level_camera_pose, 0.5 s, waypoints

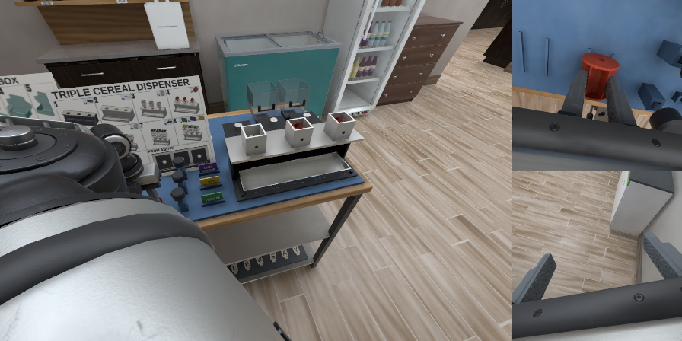R 515 49 -68, 80 53 29, 52 -36 -77, 110. L -296 451 315, -1 100 0, 97 0 26, 25. Base. Head 45 46. Camera 510, 0 72 70, 100 0 0
R629512233580553529552464423110 L426613329499600500597500526025 B500500500 E500500

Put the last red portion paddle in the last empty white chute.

L426610329500600500596500527013
